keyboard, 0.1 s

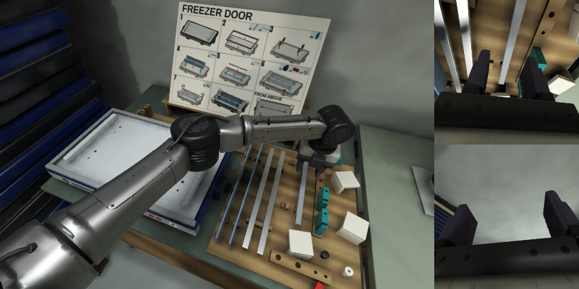R 392 318 -247, 0 100 0, 73 0 -69, 94. L 275 509 363, -1 100 0, 93 0 -36, 44. Base. Head 44 48. Camera 622, 0 74 67, 100 0 0

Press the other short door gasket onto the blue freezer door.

L> d3 f10 s1
